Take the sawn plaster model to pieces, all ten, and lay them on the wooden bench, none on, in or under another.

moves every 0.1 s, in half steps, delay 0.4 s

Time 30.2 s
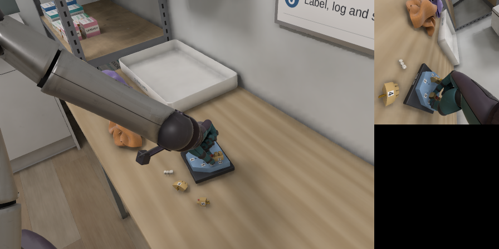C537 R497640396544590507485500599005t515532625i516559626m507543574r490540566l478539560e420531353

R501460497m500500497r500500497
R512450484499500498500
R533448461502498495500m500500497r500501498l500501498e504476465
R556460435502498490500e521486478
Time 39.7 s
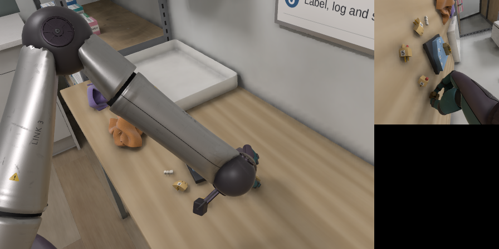C537 R523647379554582521464500593004t515534624i516560625m507545565r490542557l478541553e448541358

Ri500501500m500500504r500497504l500499502
Rm499499506r500498503l501498503
R499486498t501500500m499499505l501498503
R499462498r500500502
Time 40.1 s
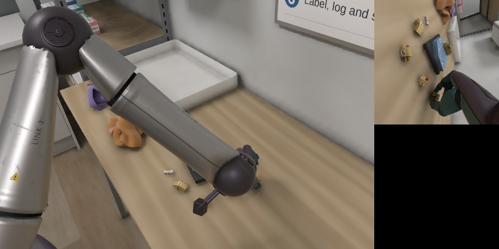C537 R523647379554582521464500593011t514529624i515565625m507545566r491542559l478541554e448541358

R495432504501498502500m500500502l500500502e469462475
R488404512498494505500r500500502e453448464
R466404533497490508500e442448463
R440428557496488511500r499501501l500501501e432458471
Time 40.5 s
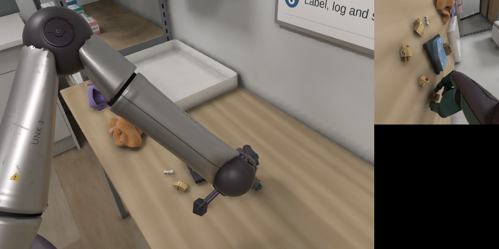C537 R523647379554582521464500593012t515528624i515566625m506543573r491539562l479538557e447540357

R417458579494488511500r499501501
R404480594494488511500
R399490598494486511500
R398496596496486511500r500500501
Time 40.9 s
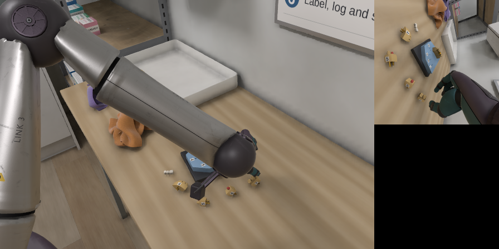C537 R520633382551583522460500592012t515528624i515566625m506543574r491539565l479539559e438532351

R412504581497488508500
R435514560498492505500
R459520536
R479516516499498503500
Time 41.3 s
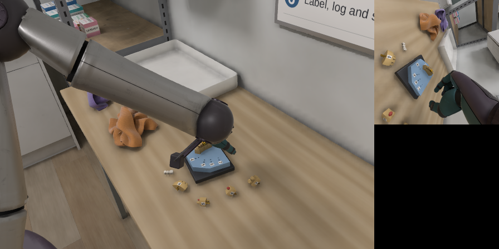C537 R505630397544587522454501589012t515528624i515566625m506543574r490540565l479539560e428530350

hold
hold
R499500498
hold
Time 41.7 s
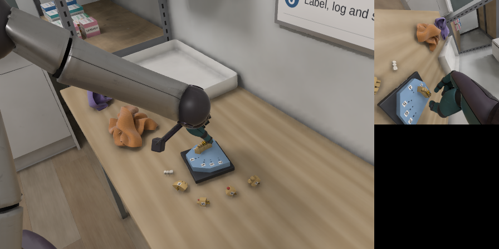C537 R494632407540589523450501587012t515528624i515566625m506543574r490540566l479539560e425531352

hold
R501508497
R501516497
R501524497e505516520
R501524497
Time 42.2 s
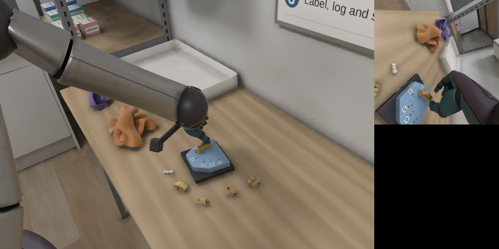C537 R494633408540589523450500587012t515528624i515566625m506543574r490540566l479539560e425531352

hold
hold
hold
hold
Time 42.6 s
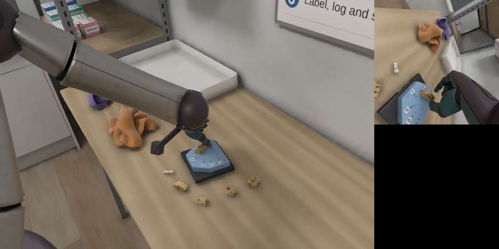C537 R494636408540589523450500587012t515528624i515566625m506543574r490540566l479539560e426533354

Rt500505500i500495500
hold
Rt500505500i500495500
Rt500504500i501494500
Rt500504500i501495500
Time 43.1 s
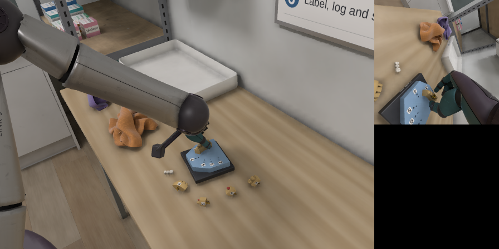C537 R494637408540589523450500587010t515529624i515565626m506543574r490540566l479539560e426533355

Rt500504500i501494500
Rt500501499i500498499
Rt500505498i500494497m500500499r500501499l500500499
Rt501510497i502490496m500500497r500500497l500500497
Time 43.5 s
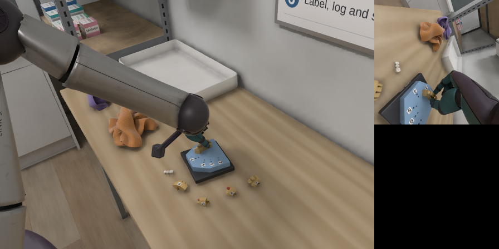C537 R494637408540589523450500587001t515534625i516558626m506543574r490540566l479539560e426533355

Rt501512496i502489496l501500497
Rm500500497r500500497
R498492496m500500497r500500497l501501498
R498484496m500500497l500500498
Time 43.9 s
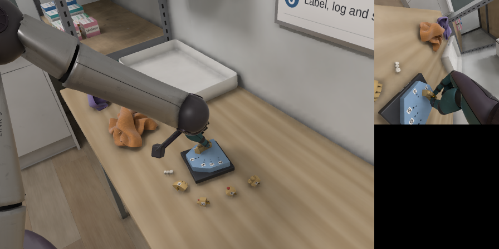C537 R494637408540589523450500587000t515535624i516556625m506543573r490540565l478540558e426533355

R492468497m500500497r500500497l500500498
R479456496501498502500
R445460499501494502500m500500497r500501497l500501498
R407470498501490502500
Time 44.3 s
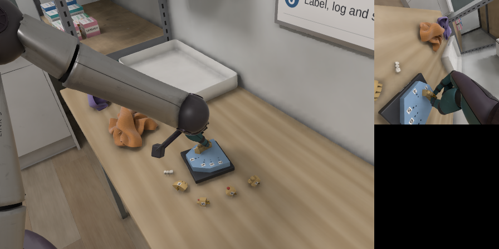C537 R494637408540589523450500587000t515536624i516556625m506543569r490540561l479540555e426533354

R379484499498488501500t502510497m500500497r500501498l500501498
R368498498498486501500
R378524498499486503500e456484471
R400554497499486503500m500501499r500501499l500501499
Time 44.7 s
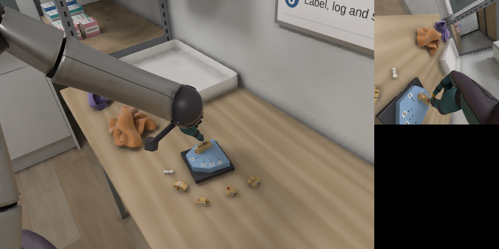C537 R487631408539589524448500585000t515536624i516556625m506544566r490541558l478541553e421528348

R435578496499488503500
R465588496499490503500
R489576496r499501499
R498558496
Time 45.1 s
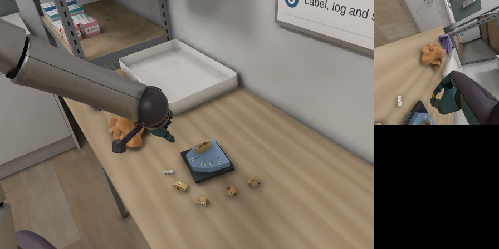C537 R467633408536590526442500581000t515536624i516556625m506544564r490541557l478542552e414524342

R500534496500498500500
hold
hold
R499500498
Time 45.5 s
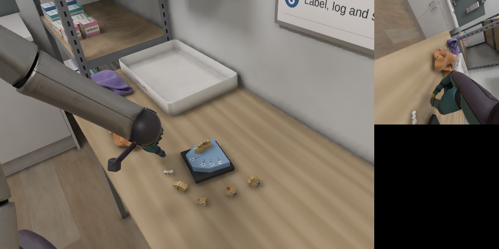C537 R463646408534590527438500579000t515536624i516556625m506545563r490542556l478542551e415530351

hold
hold
hold
hold
R500498500
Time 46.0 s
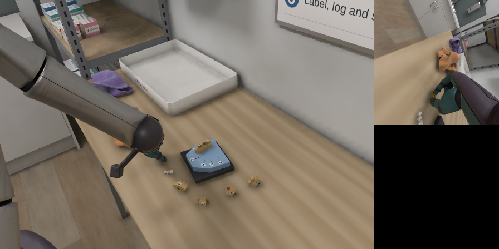C537 R463648408534590527438500578000t515536624i516556625m506545563r489542556l478542551e415532353

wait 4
Rt501505499i501495499
Rt500501500i500499500
Rt500498500i500502500
Rt500496500i499504500
Rt500493500i499508500m500500502r500499502l500499501
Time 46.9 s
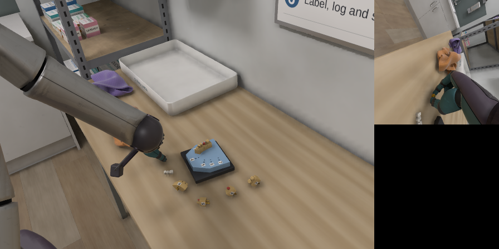C537 R463648408534590527438500578000t516535624i516556625m506545563r489542556l478542551e415532353

Ri499508500m500499505r501497503l501498505
Rm500499503r500499506l500499503
Rm500499506r500499504l501499505
Rm500500505r500500503l501499504
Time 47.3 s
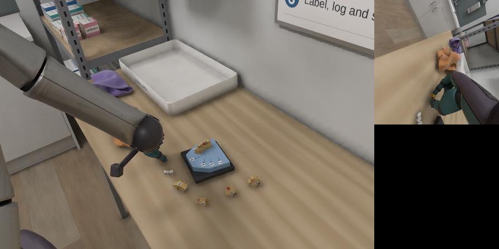C537 R463648408534590527438500578007t515531624i516561625m506545564r490542556l478542551e415532353

Rm500500505r500500502
R501486497r500500502
R501462497m500500502r500500502l500500501
R505432496502496499500r500500502e493464450
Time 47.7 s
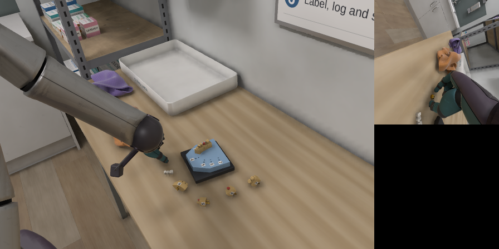C537 R463648408534590527438500578013t515527624i515567625m507543571r490540562l479540557e415532353

R515404495502492499500r500500502e497454434
R542402492502488499500e511464447
R582424487502486499500e535488484
R614456482500484500500
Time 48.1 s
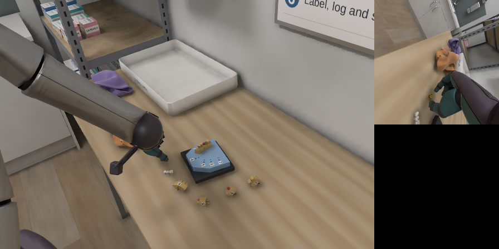C537 R463644408534590527438500578013t515527624i515567625m507543573r490540565l478539559e415529349

R632480480500484500500
R619500482500486500500
R590514486502490499500
R554520489
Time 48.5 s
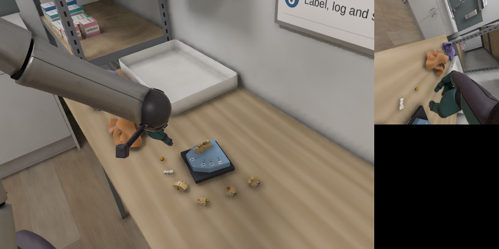C537 R473631407533589531432500574013t515527624i515567625m507543574r490540566l478540559e418525345

R527516492502496499500
R511508495
hold
hold
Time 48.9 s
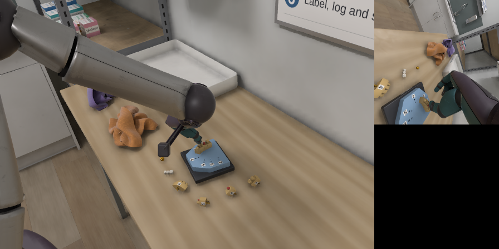C537 R489632405531589533428500569013t515527624i515567625m507543574r490540566l478540559e429531352

hold
R499512498
R499526498
R501538497
R501540497
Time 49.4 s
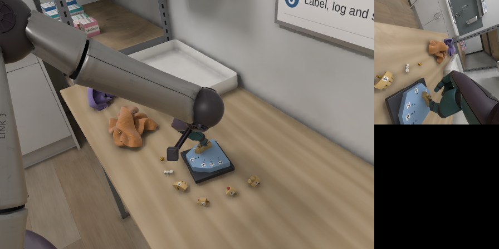C537 R490633405530589533427499568013t515527624i515567625m507543574r490540566l478540559e430532353

R501528497
hold
hold
hold
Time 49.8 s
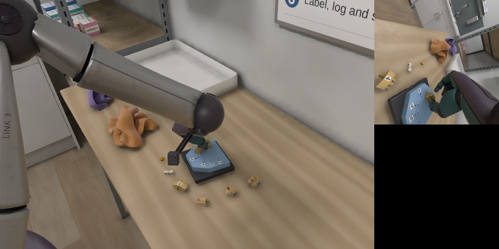C537 R490638405530589533427499568013t515527624i515567625m507543574r490540566l478540559e432534355

hold
Rt500505500i500495500
hold
Ri500495500
Rt500504500i501494500
Rt500504500i501495500
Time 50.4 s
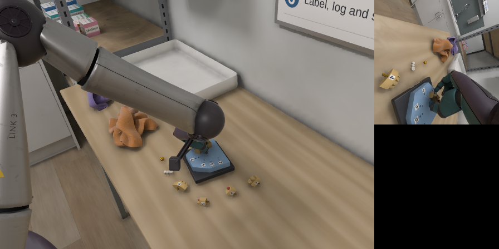C537 R490640405531589533427499568013t515527624i515567625m507543574r490540566l478540559e433535356

Rt499500500i500498500
Rt500504498i500495498r500500499
Rt501507497i501492497m500500497r500500497l500500498
R500496496i501493498l501500497
